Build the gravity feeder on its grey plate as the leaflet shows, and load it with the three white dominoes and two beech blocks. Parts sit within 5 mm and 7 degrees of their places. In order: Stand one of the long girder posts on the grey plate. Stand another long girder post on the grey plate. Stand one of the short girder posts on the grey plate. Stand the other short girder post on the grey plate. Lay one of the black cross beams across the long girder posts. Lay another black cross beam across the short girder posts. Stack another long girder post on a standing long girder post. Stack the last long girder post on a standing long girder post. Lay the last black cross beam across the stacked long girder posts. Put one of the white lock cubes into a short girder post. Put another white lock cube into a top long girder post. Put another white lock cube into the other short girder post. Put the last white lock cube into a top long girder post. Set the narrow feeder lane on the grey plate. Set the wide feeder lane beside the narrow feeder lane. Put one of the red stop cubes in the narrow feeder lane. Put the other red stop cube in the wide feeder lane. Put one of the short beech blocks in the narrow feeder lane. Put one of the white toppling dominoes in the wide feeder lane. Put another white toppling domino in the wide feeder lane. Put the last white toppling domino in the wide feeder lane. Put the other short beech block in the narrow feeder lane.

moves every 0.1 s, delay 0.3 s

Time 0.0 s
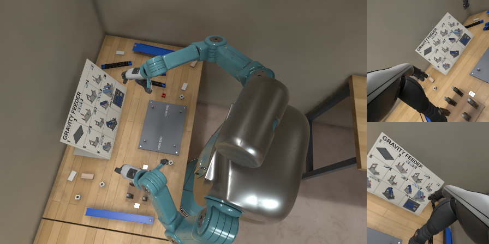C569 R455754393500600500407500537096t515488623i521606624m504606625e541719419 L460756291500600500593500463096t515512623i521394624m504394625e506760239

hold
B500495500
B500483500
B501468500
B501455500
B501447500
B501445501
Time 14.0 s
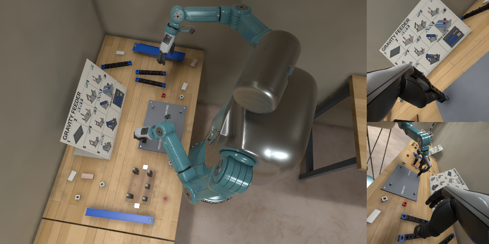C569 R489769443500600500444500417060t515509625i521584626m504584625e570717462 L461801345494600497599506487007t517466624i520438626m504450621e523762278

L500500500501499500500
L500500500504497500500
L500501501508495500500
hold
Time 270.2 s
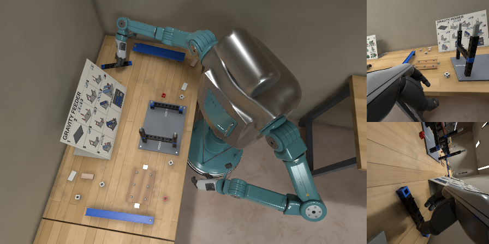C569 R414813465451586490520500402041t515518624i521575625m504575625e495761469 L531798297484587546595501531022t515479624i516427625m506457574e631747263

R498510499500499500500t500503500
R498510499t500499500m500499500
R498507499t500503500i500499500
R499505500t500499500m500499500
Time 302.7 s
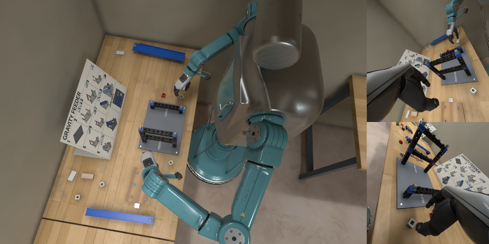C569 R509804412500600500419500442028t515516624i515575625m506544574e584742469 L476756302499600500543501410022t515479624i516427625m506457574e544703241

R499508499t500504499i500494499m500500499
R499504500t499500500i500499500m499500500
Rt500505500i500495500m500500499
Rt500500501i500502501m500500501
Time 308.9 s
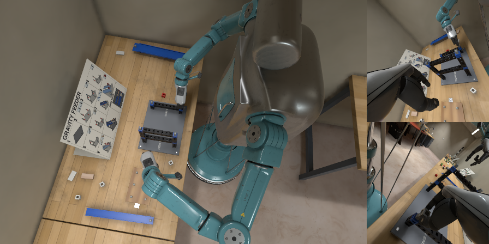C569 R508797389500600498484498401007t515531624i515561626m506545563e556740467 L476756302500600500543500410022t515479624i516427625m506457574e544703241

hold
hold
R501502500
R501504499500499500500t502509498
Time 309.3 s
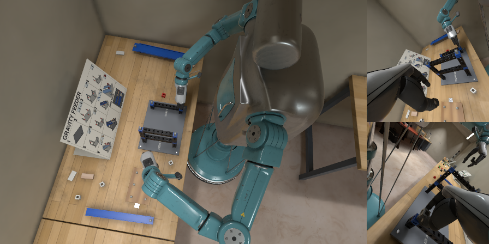C569 R508798389501600493484493402007t515531624i515561626m506545563e558740468 L476756302500600500543500410022t515479624i516427625m506457574e544703241

R500504499
R499503499
R500504500
R501505501
R501506502
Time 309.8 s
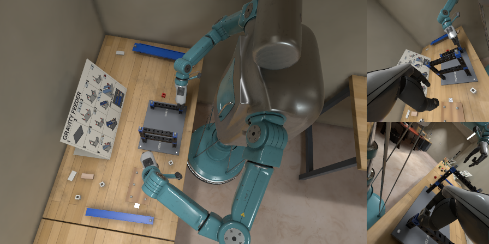C569 R508800389501600493484493401007t515531624i515561626m506545563e557741467 L476756302500600500543500410022t515479624i516427625m506457574e544703241

R500506501
R500506500
R500506500
R500505500
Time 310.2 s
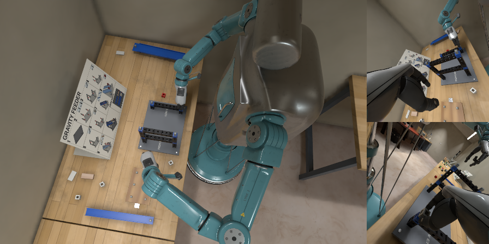C569 R509801389501600493484493401007t516531624i515561626m506545563e558741467 L476756302499600500543500410022t515479624i516427625m506457574e544703241

R500504500
hold
hold
hold
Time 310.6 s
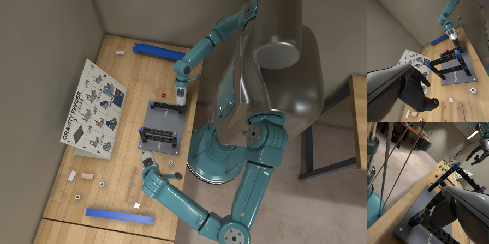C569 R509804389501600493484493401007t516531624i515561626m506545563e558741466 L476756302499600500543500410022t515479624i516427625m506457574e544703241

Rt500504499i501495499
Rt499500500i500499500
Rt500499500i500501500
Rt500498500i500501500
Rt501498500i500502500
Rt500497500i499503500
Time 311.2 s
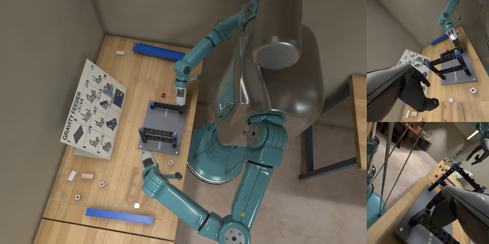C569 R509804389501600493484493401009t515530624i515562626m506545563e558741466 L476756302500600500543500410022t515479624i516427625m506457574e544703241

Rt500492500i500509499m500498503
Ri500509499m500499504
Rt500496500i500506499m500499508
hold
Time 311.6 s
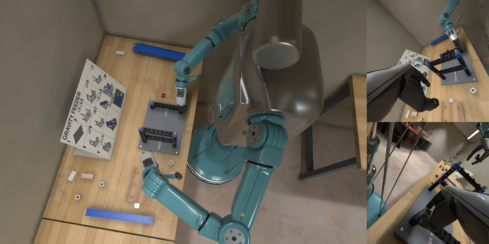C569 R509804389501600493484493401013t516527625i515565626m506545563e558741466 L476756302499600500543500410022t515479624i516427625m506457574e544703241

Rm500500506
Rm500500502
R500498500m500500502
R500494501
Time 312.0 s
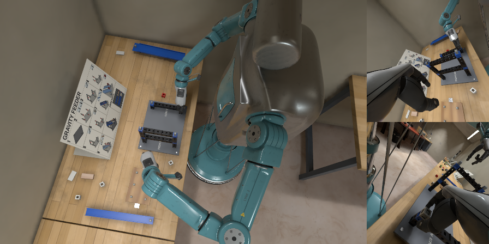C569 R509804389501600493484493401022t515522625i515573625m506543571e558741466 L476756302499600500543500410022t515479624i516427625m506457574e544703241

R500487501
R500481500
R496476502500501500500e498497505
R488472506500502500500
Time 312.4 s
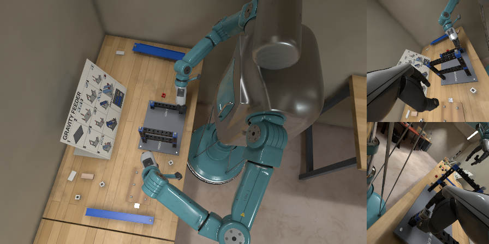C569 R509803389501600493484493401022t515522625i515573625m506543574e558741466 L476756302500600500543500410022t515479624i516427625m506457574e544703241

R481469510501503500500
R476466514502504500500
R475465516502504500500
R475466517502504500500
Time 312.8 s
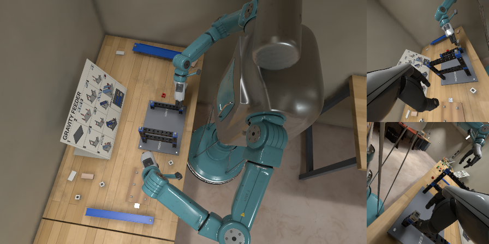C569 R505792391501600493483493402022t515522625i515573625m506543574e557739469 L476756302499600500543500410022t515479624i516427625m506457574e544703241

R475466517502505500500
R474465518502505500500
R474465519502505500500
R475465519502504500500
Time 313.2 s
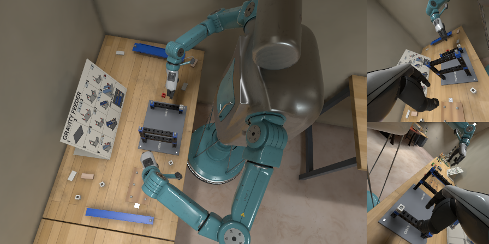C569 R495778398500600496476496403022t515522625i515573625m506543574e551734473 L476756302499600500543500410022t515479624i516427625m506457574e544703241

R478468517502504500500
R483475514501503500500
R489484509501502500500
R496493504
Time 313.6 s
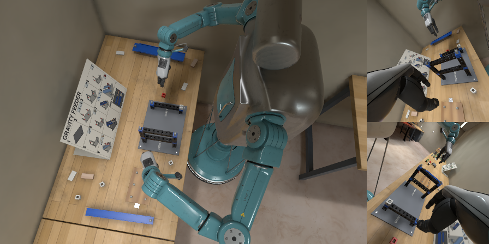C569 R485763407500600499470499405022t515522625i515573625m506543574e544728476 L476756302499600500543500410022t515479624i516427625m506457574e544703241

R499498501
hold
hold
L504508502
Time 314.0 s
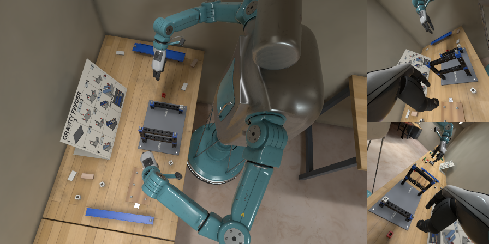C569 R481757410500600500468500405022t515522625i515573625m506543574e541724477 L476756302500600500543500410022t515479624i516427625m506457574e544703241

L509518505500499500500
L514529508500498500500
L518535511500498500500i500499500
L520540514500498500500i500501500
L520542514500497500500
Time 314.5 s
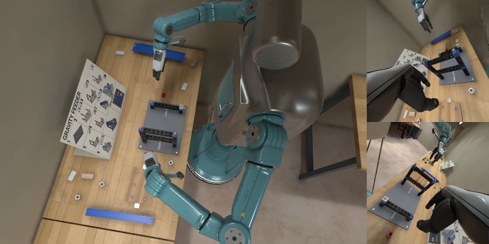C569 R481757410500600500468500405022t515522625i515573625m506543574e541724477 L479761303500600500544500410022t515479624i516427625m506457574e545704241

L521542514500497500500
L521542513
L517540513500498500500
L512538512
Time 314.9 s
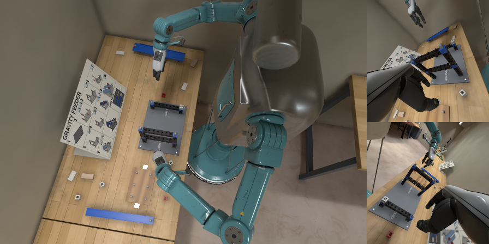C569 R481757410500600500468500405022t515522625i515573625m506543574e541724477 L487778308500600500548500412022t515479624i516427625m506457574e549709242

L507536510
L505535509
L504535509
L505534508
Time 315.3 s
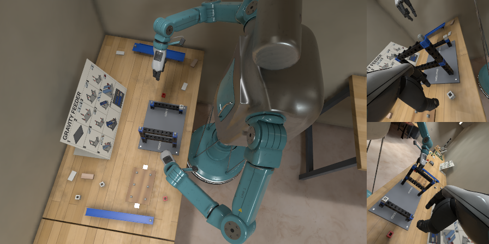C569 R481757410500600500468500405022t515522625i515573625m506543574e541724477 L494794313500600500550500413022t515479624i516428625m506457574e552718246

L503528506
L502520504
L500511502
L500506501
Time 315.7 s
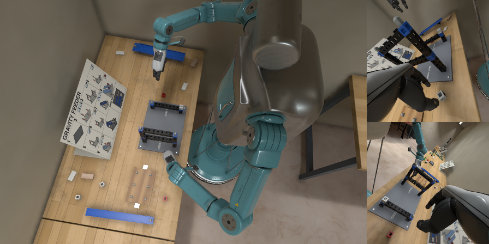C569 R481757410500600500468500405022t515522625i515573625m506543574e541724477 L496809316500600500549500413022t515479624i516428625m506457574e552726252

hold
hold
hold
L500502500
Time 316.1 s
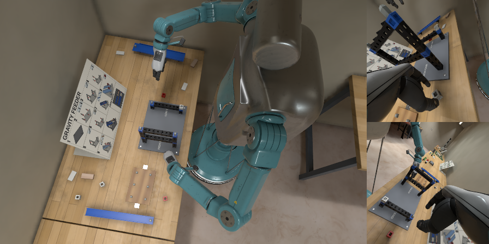C569 R481757410500600500468500405022t515522625i515573625m506543574e541724477 L496813317500600500550500413022t515479624i516428625m506457574e552729255

L501505500t500499500i500499500
L500508500t500495499i500503499
L500510499t500499500i500501500
L500511499t500497500i500502500
L500510499t500501501i500500501
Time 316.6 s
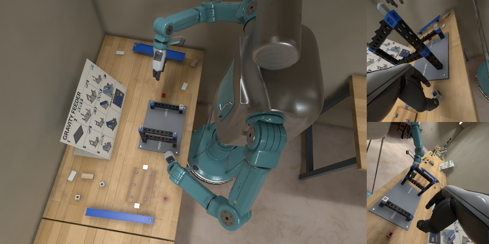C569 R481757410500600500468500405022t515522625i515573625m506543574e541724477 L496814317500600500550500413022t515479624i516428625m506457574e552730255

L500508500t500498500i500501500
L501506500t500494499i500505499m500500498
L501504501t500500499i500501500m500500501
Lt500502500m500500501
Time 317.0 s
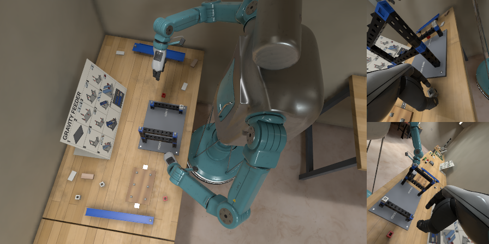C569 R481757410500600500468500405022t515522625i515573625m506543574e541724477 L496819317500600500550500413018t515476624i516429625m506457574e552731257

L500501500
Lt500499500i499502500
Lt500496500i499505500
hold
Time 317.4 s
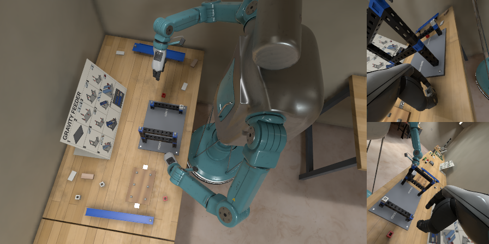C569 R481757410500600500468500405022t515522625i515573625m506543574e541724477 L496820317500600500549500413016t515475624i516430625m506457574e552732258

Lt500496500i500505500
Lt500497500i501505500
Lt500497500i501505500
Lt500497500i501506500
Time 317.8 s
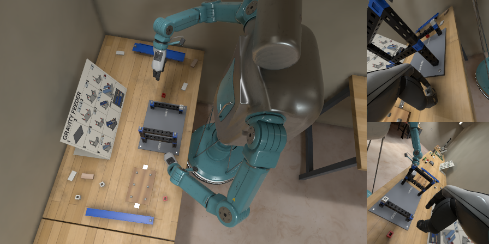C569 R481757410500600500468500405022t515522625i515573625m506543574e541724477 L496821317500600500550500413012t515472624i515434625m506457574e552732258

Lt500499500i500503499
Lt500495499i500506498m500500498
Lt501493498i501507497m500500497
Li501506498m500500497
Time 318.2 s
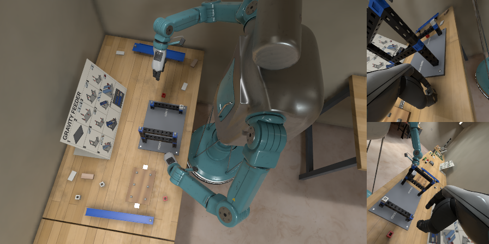C569 R481757410500600500468500405022t515522625i515573625m506543574e541724477 L496820317500600500550500413008t515470624i516438626m506457574e552732258

Lt500491498i501507498m500500497
Lm500500497
Lm500500497
hold
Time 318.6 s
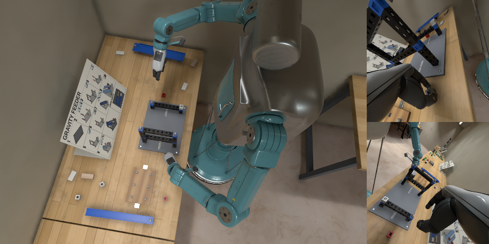C569 R481757410500600500468500405022t515522625i515573625m506543574e541724477 L496821317500600500550500413007t516470624i516439625m506456571e552732258

Li501508498m500500497
L500499500
L500497500t501493498m500500497
L500494500
L500491500m500500497
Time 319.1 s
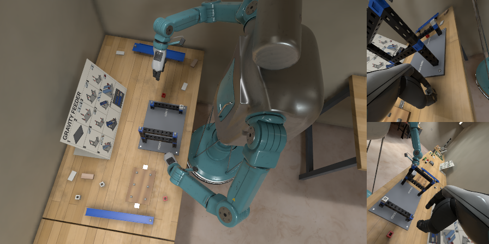C569 R481757410500600500468500405022t515522625i515573625m506543574e541724477 L496821317500600500550500413007t515469624i515439625m506456568e552732258

L499486499
L499481498
L499475498500501500500
L500470499500505500500
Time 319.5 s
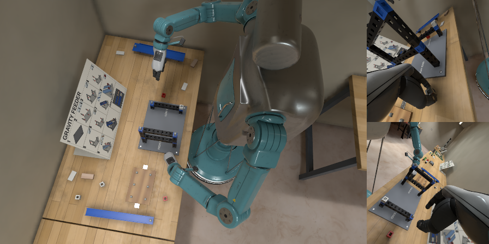C569 R481757410500600500468500405022t515522625i515573625m506543574e541724477 L496818317500600500550500413007t515470624i515439625m506456564e552731257

L500467499500508500500
L500466499500511500500
L500466500500512500500
L502466501500512500500
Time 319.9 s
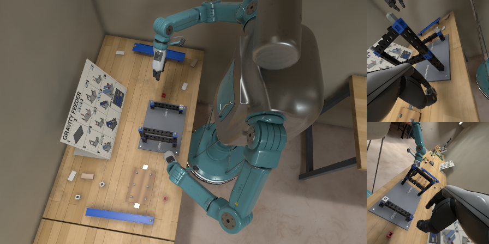C569 R481757410500600500468500405022t515522625i515573625m506543574e541724477 L496808316500600500547500412007t515470624i515439625m507456563e552726252

L502465502500512499500
L500465502500513499500
L498465501500513500500
L499465501500512500500
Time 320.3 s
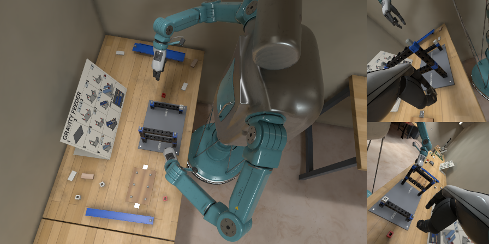C569 R481757410500600500468500405022t515522625i515573625m506543574e541724477 L496794316499600500532500405007t515470624i515439625m507456563e549719247

L500466501500512499500
L500466499500512499500
L501468503501512499500
L502473513501510500500
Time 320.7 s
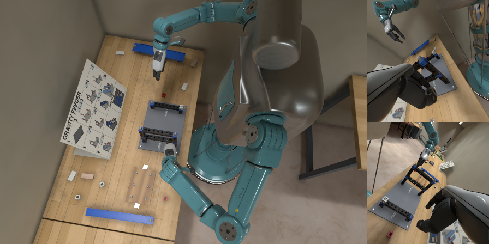C569 R481757410500600500468500405022t515522625i515573625m506543574e541724477 L496779317499600500515500401007t515470624i515439625m507456563e546712244

L502478520500509500500
L502481522500508500500
L503486523500507499500
L504494524500505499500
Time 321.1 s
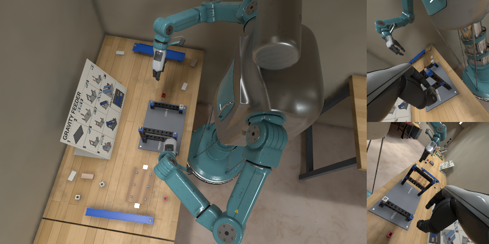C569 R481757410500600500468500405022t515522625i515573625m506543574e541724477 L497766319500600500498500400007t515470624i515439625m507456563e542709244

L504499525500503500500
L504502525500503500500
L504503522
L503502516500501500500
